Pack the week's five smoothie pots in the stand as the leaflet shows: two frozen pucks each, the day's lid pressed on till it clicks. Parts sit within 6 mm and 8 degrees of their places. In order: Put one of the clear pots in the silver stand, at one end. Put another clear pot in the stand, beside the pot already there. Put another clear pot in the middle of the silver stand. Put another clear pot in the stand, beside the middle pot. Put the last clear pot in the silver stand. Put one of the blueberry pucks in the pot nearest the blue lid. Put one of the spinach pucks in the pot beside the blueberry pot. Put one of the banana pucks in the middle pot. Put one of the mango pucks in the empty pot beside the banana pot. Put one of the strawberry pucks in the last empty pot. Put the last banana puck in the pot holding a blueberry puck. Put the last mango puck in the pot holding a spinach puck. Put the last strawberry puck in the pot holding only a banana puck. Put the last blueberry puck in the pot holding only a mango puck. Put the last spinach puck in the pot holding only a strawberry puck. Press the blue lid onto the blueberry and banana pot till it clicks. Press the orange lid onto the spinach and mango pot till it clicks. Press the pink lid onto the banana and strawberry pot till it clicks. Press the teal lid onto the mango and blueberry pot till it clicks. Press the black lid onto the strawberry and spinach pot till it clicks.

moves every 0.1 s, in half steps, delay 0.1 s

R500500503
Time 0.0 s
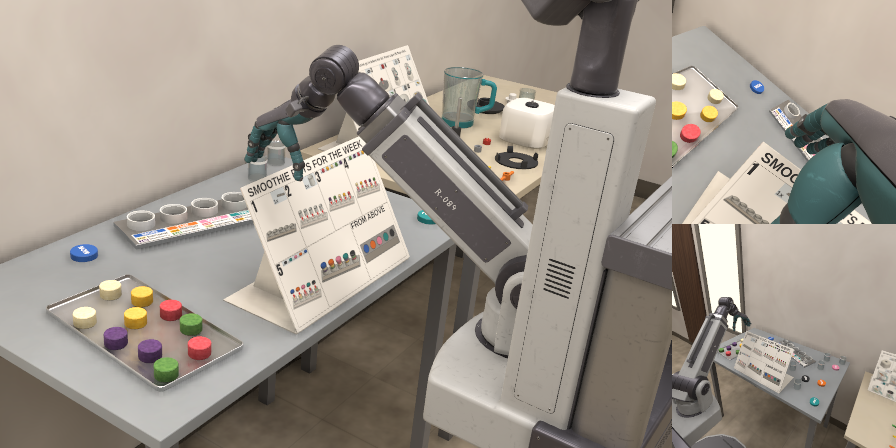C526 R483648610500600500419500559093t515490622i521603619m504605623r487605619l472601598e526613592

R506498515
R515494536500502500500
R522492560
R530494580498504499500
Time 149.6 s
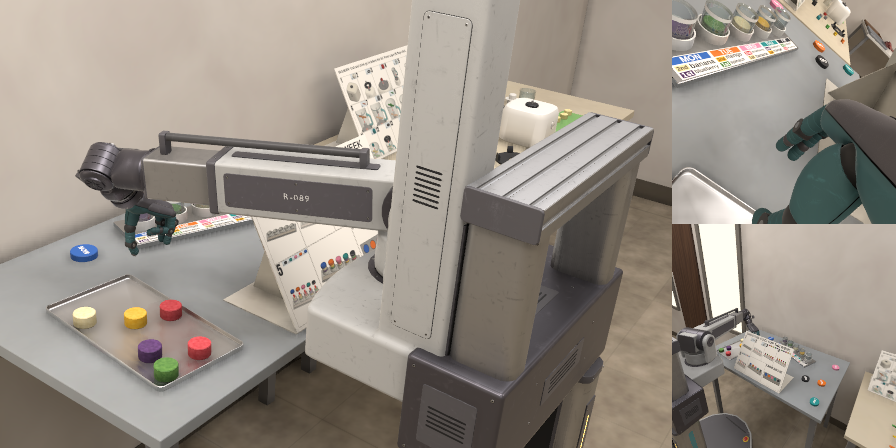C526 R422701625500600501563499577058t515511622i524584623m507584623r492531578l482532570e432649594

R554532433497476500500
R550538437498476499500
R535560451498486499500
R520576470
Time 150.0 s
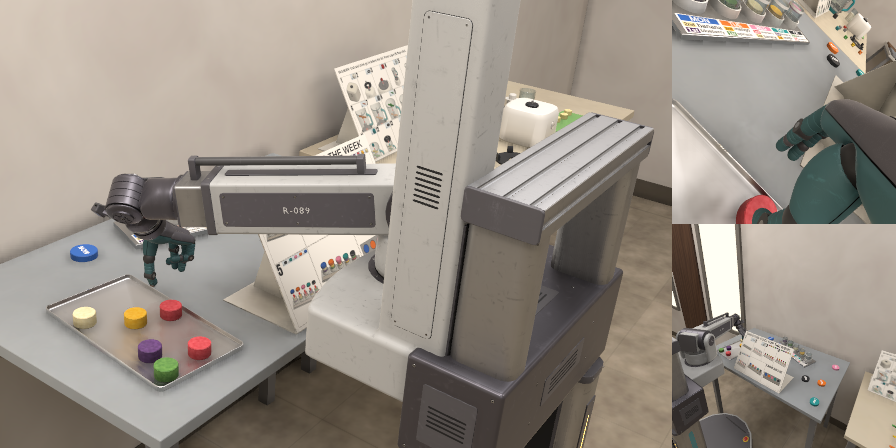C526 R433708609500600501548499587058t515511622i524584623m507584623r492531578l482532570e448655579

R506564490
R503542500
R500518503
R500506503
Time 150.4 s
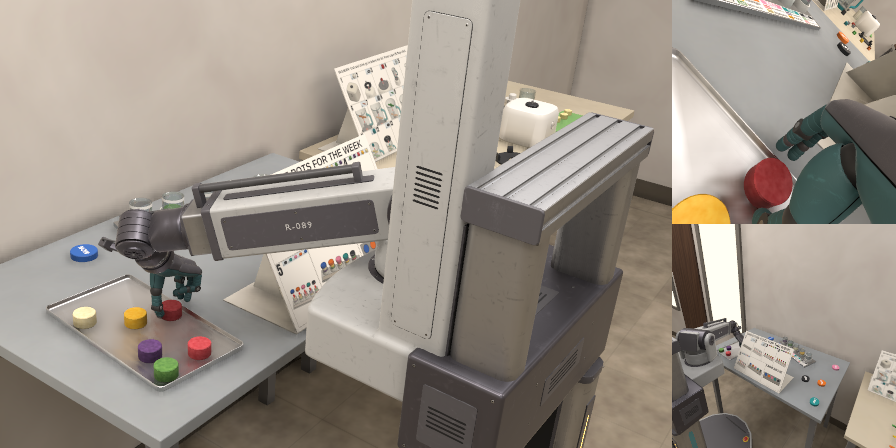C526 R436722605500600500547500588058t515511622i524584623m507584623r492531578l482532570e450665576

hold
hold
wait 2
R499500504500498500500
R501500506
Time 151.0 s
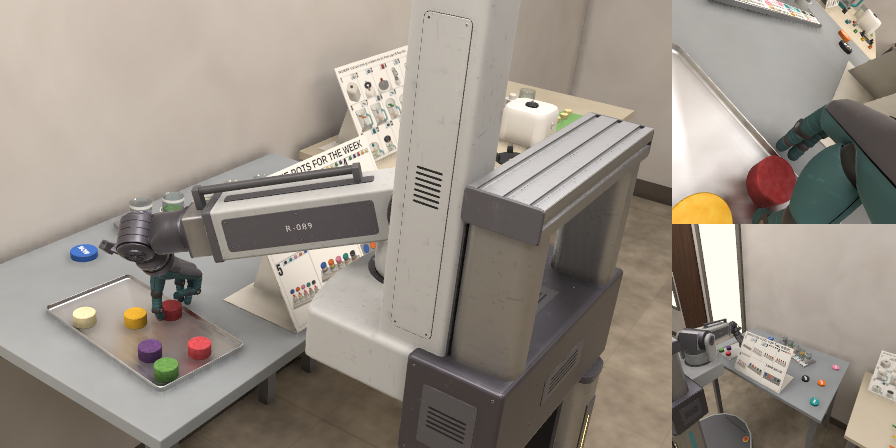C526 R436722605500600500547500588058t515511622i524584623m507584623r492531578l482532570e450666576

hold
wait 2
Rt500504500i500499500m500497500
Rt500506500i500498500m500495500
hold
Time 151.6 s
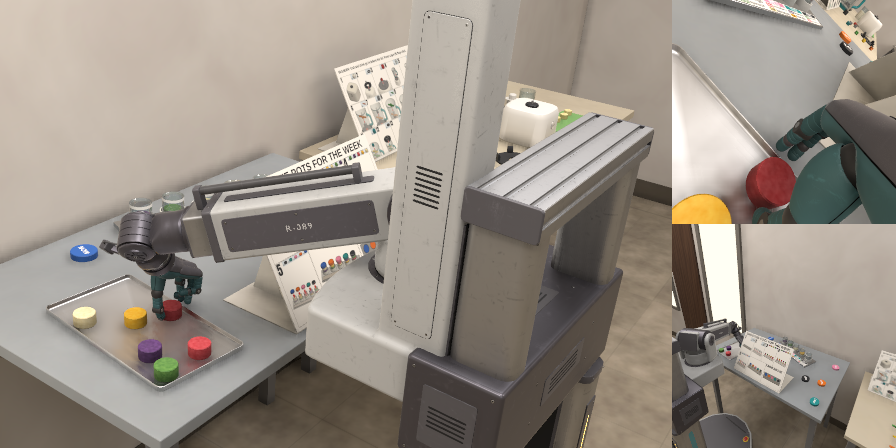C526 R436722606500600500546500589056t515512622i524584623m507582623r492531578l482532570e451666576

Ri500498500m500495500
Rm500495500
Ri500498500m500495500
Rt500502500m500495500
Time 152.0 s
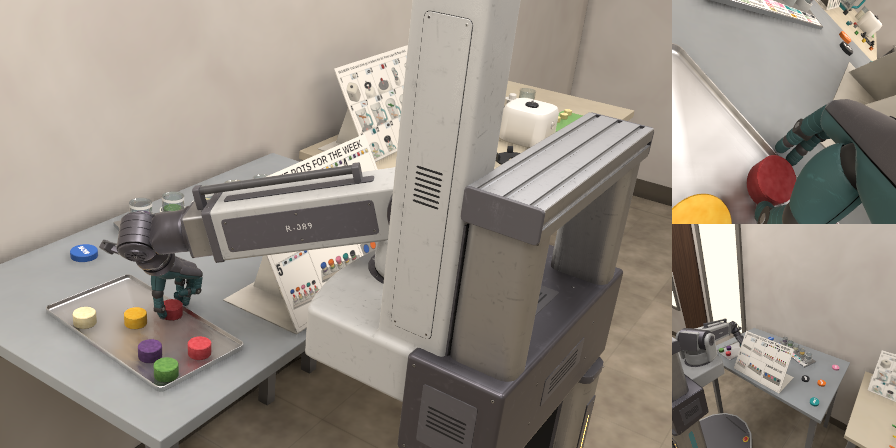C526 R436722606500600500546500589047t515516622i524582623m507576623r492531578l482532570e451666576

Rm500495500
Rt500503500i500499500m500495500
Rm500495500
Rt500498500i500499500m499500500
Ri500499500
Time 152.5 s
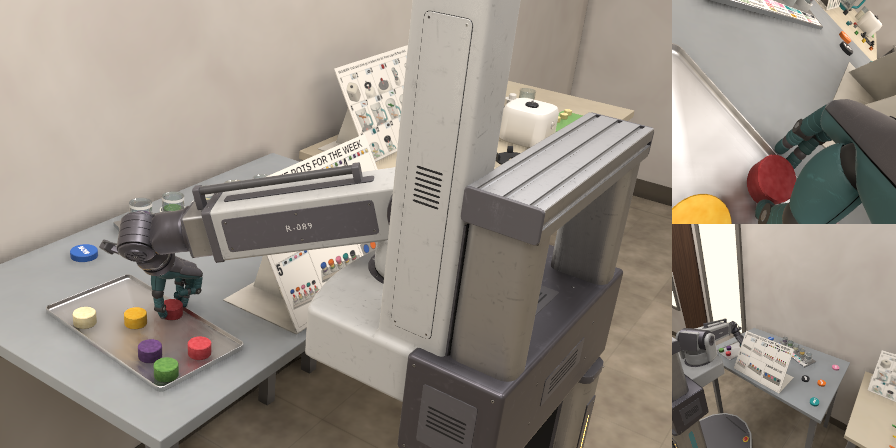C526 R436722606500600500546500589043t515517623i524580623m507570623r492531578l482532570e451666576

Rm500501500
hold
Rt500504499i500503500m500499500
Rt501509499i500501500m500496499r500500498l501500499
Rt501513497i500498500m500494498r500499496l501499496
Rt501512498i500496500m500493498l502499496
Rt500511498i500496500m500492498r500499496l502499496
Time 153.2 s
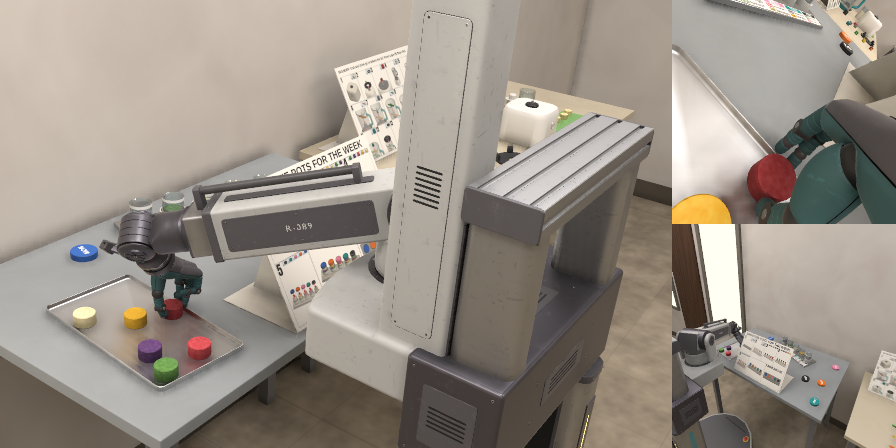C526 R436722606500600500546500589041t515520622i524580623m506571623r492531576l482532569e451666576

Ri500497499m500491497r500499496l502500496
Rt500511498i500496499m500488497r500499496l501499496
R500486503r500499496l501499496
R497464503m499488497r500499496l501499496
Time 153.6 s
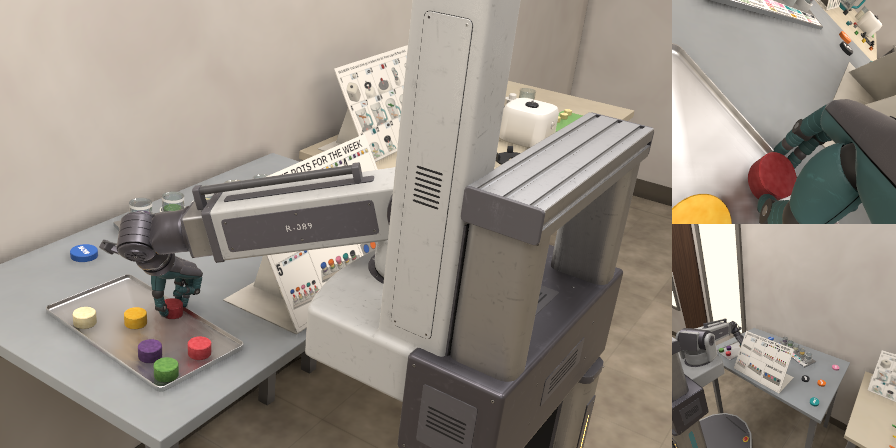C526 R436722606500600500546500589036t516522622i524575623m507571623r492530572l484531563e451666576

R495440506t499512497i499498500r500499496
R491420514r500499496
R480420530500508500500r500499496l500501499
R461442550500520500500
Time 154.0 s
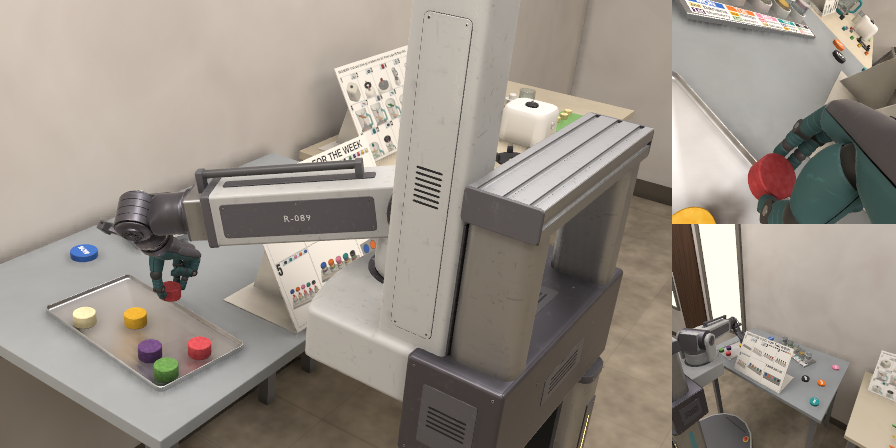C526 R435710607500600500546500589035t516522622i523574622m506570623r492528568l484529559e450656577

R445460566500528500500
R439466577500530500500i500499500r499500498l500501499
R445470584500528500500
R454472592500526500500
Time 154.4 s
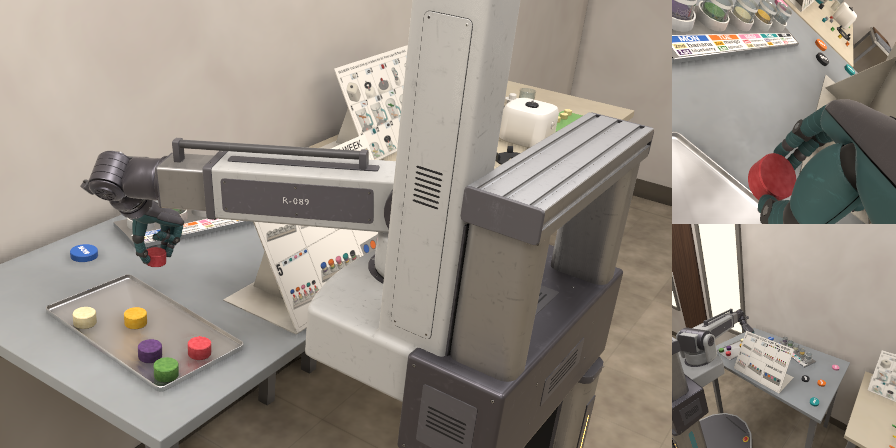C526 R425700619500600500562500579035t515522622i523574623m506570623r492528566l483530558e435648590

R473478598500524500500r500501498
R492484600500522500500
R513490600502516501500
R530496598503510500500
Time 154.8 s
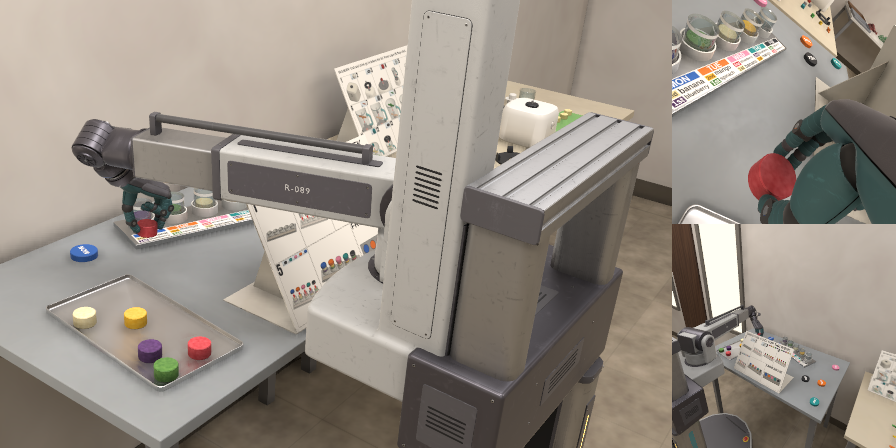C526 R418695639500600499575501566035t515522622i523574623m506570623r492528565l483531557e423643610

R543500596501508498500
R549502591500508500500
R552502590502506501500
R549500591503506500500t499511498r500500498
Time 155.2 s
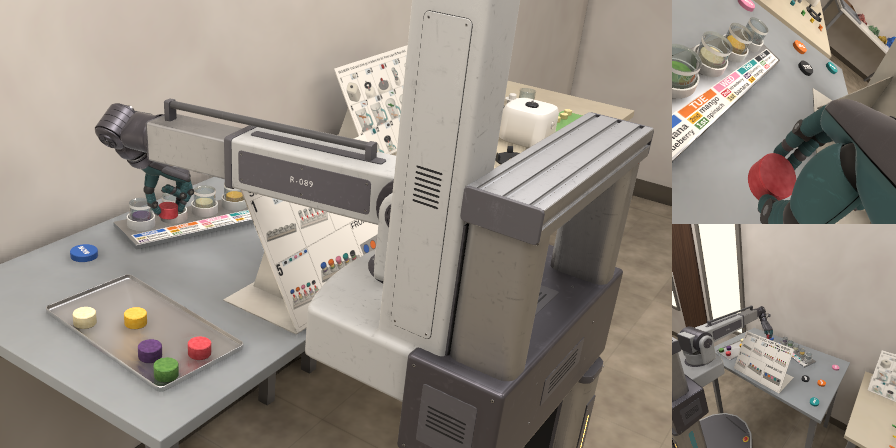C526 R427694660500600499580501560035t515522622i523574623m506570623r492529564l483531557e429643629

R548498589501506498500
R549500591500506500500
R549502591502506501500
R546502588503506500500
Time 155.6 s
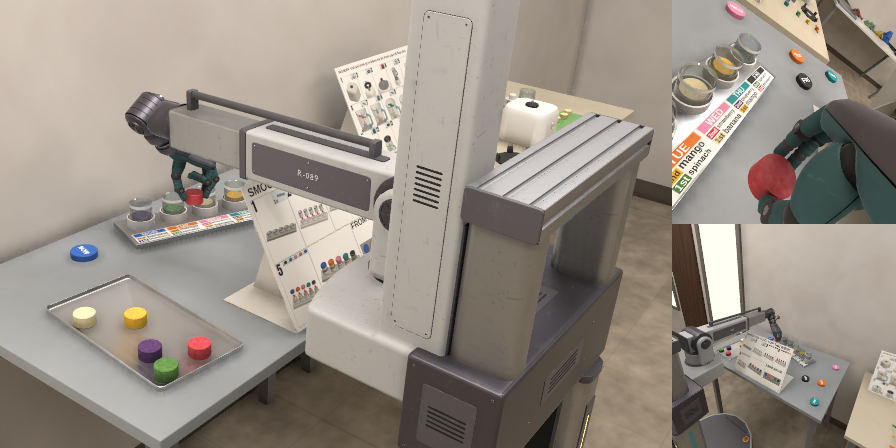C526 R437694679500600499583501556035t515522622i523574623m506569623r492528564l483531556e437643646

R543500588501506498500
R544502591501506498500
R542504593503506500500
R542504593502506501500
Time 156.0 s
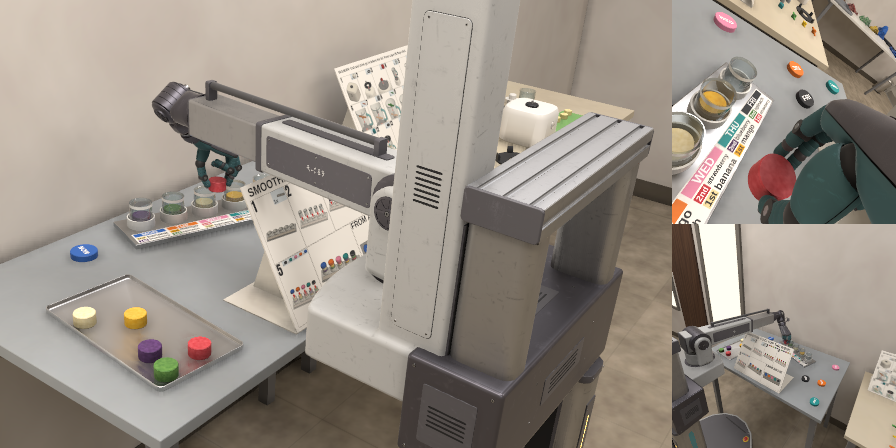C526 R447694699500600499585500552035t515522622i523574623m506569623r492528564l483531556e443643664

R544502591500506500500
R545502590501504498500
R545502590501506498500
R545502590502506501500
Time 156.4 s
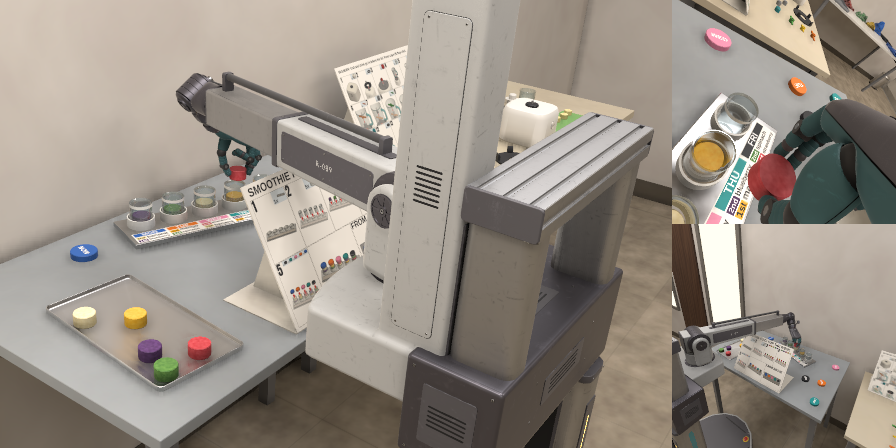C526 R457695719500600499587500549035t515522622i523574623m506569623r492528564l483531556e450644683

R542508587502506501500
R541524581
R532536561501504498500
R516536531
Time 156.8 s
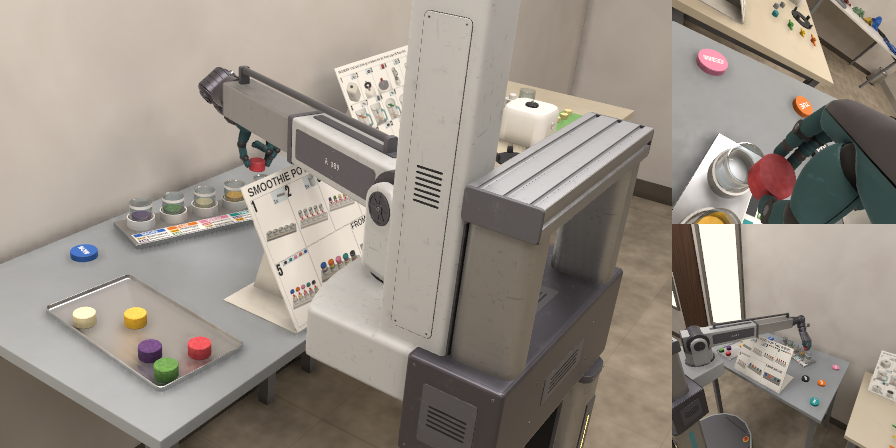C526 R467698738500600499589501545035t515522622i523574623m506569623r492528564l483531556e457646702

R501526508
hold
Rt498511497i501499500
hold
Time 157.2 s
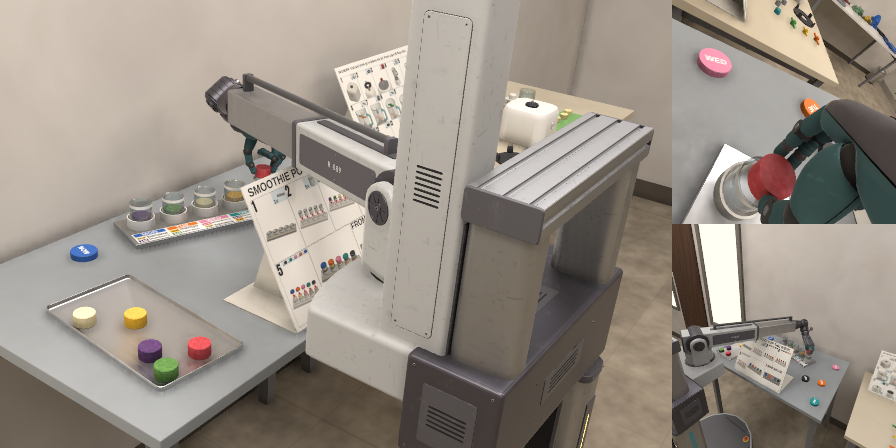C526 R469703742500600499590500544035t515522622i523574623m506569623r492528564l483531556e458651706

R499500502
hold
hold
R498500499
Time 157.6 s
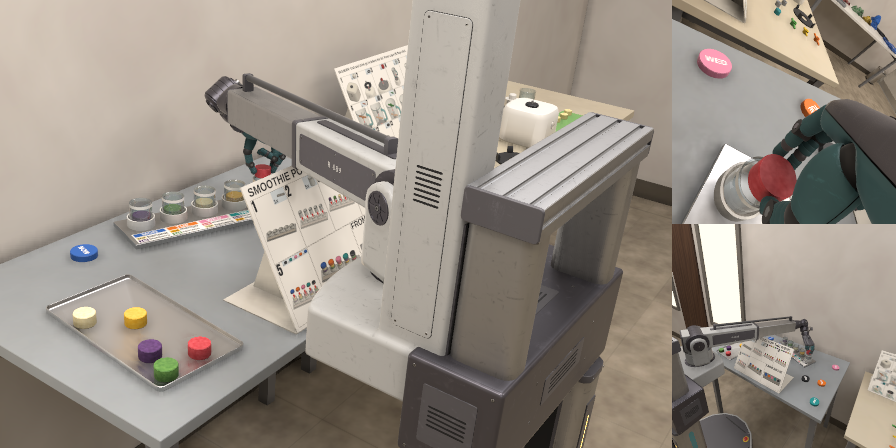C526 R469703742500600500590500544034t513522622i524573623m506569623r492528564l483531556e458651706

hold
Rt501511498i499499500
hold
hold
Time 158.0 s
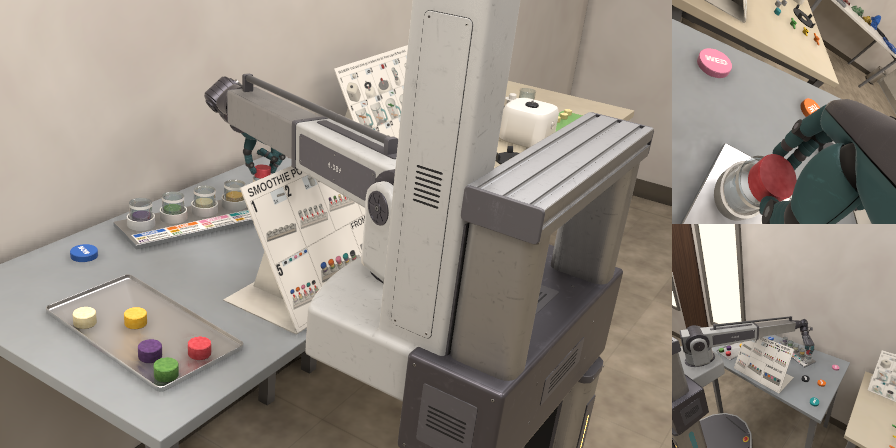C526 R469703742500600500590500544035t514522622i524573623m506569623r492528564l483531556e458651705

R499502502
R500504503
R501506506
R501508506
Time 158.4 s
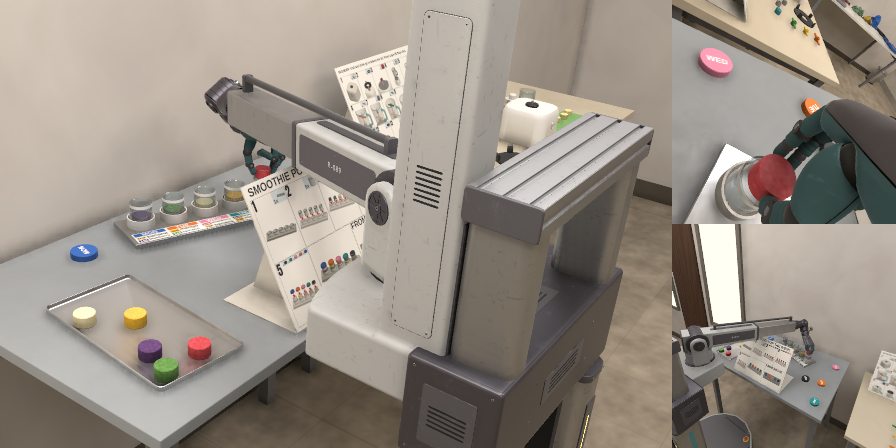C526 R469704742500600500590500544035t514522622i523573623m506569623r492528564l483531556e458652706

R500508503
R500508503
R500508503
R502508501
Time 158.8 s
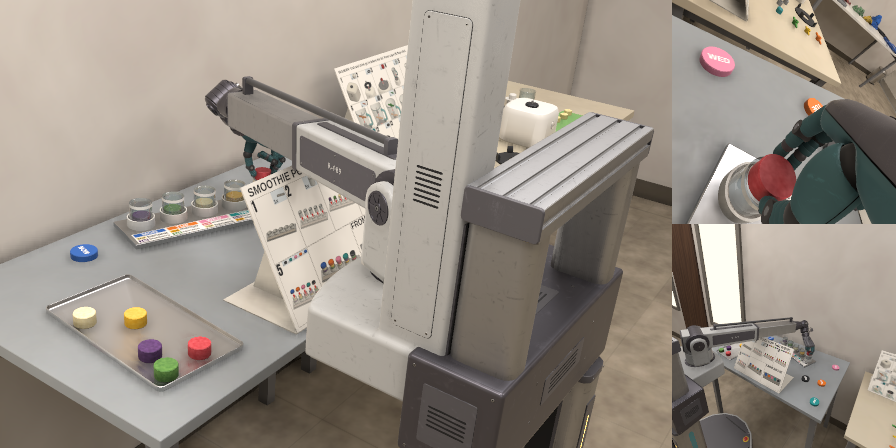C526 R469706743500600500590500544035t514522622i523573623m506569623r492528564l483531556e458653706

R500506500
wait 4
Rt500509498m500492497r500500499
Rt500503499i500499500m500497499
Rt500499500i500501500m500501500r499500500
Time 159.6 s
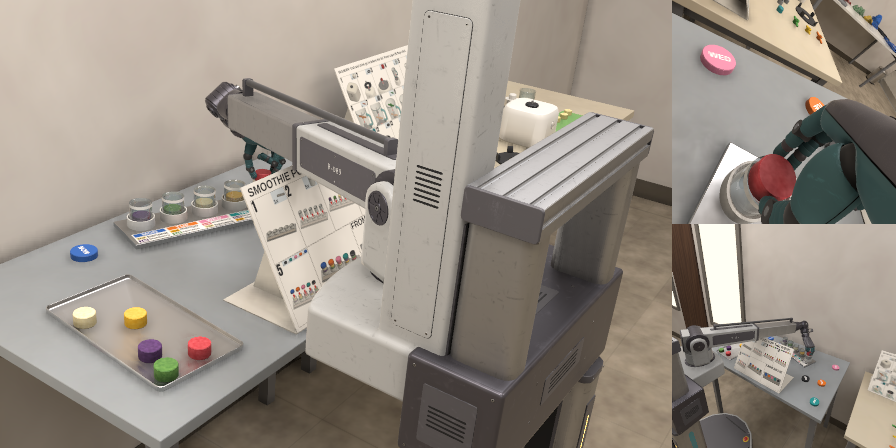C526 R469707743500600500590500544035t514522622i523573623m506569623r492528564l483531556e458655707

Rr499500500
Rt500499500i500502500m500501500r500500499
Rm500501500r500500499
Rt500497500i500503500m500503500
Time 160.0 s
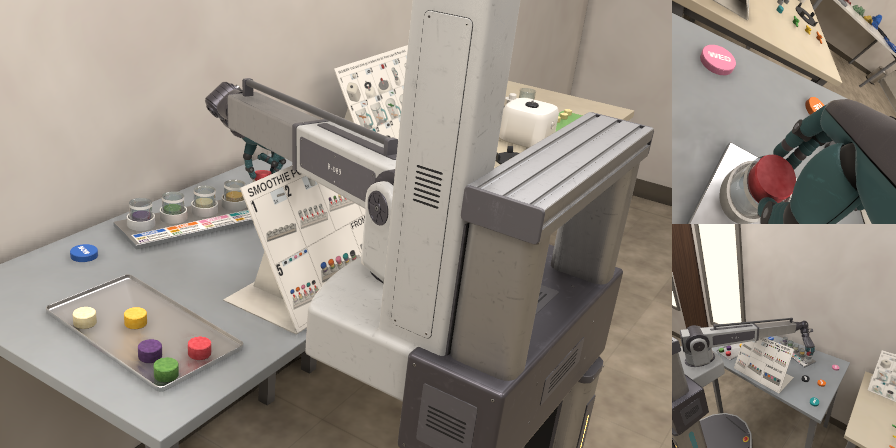C526 R469707743500600500590500544038t514520622i523575623m506571624r492528564l483531557e458655707

Rt500494500i500507500m500508499r500500503l500499504
Rt501491500i500510500m500512499r500499505l500500505
Rt501493500r499502509l500501510
Rr499501506
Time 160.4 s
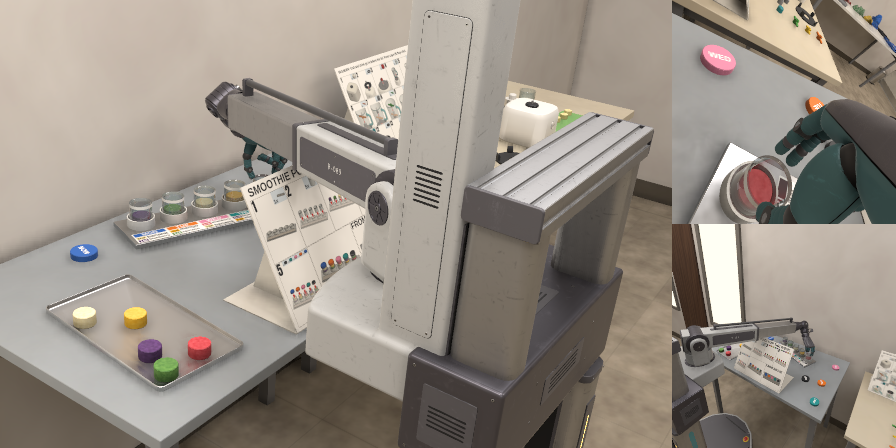C526 R469707743500600500590500544050t514515622i523581623m506579623r492528567l483530559e458654707

Rt500499500i501500500l500500503
Ri500499500r500501503l500500502
Rr500501503l500501502
Rl500502504
Rr500501502l500501504
hold
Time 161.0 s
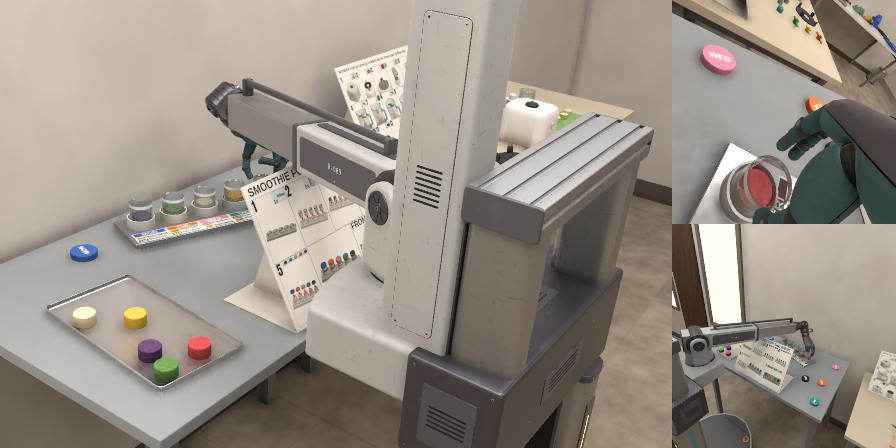C526 R469707743500600500590500544058t515511622i523584623m506584623r491530577l482532568e458655707

Rr500501501
hold
R500498500l500500501
R500478500
R495458493
R481458463500498500500
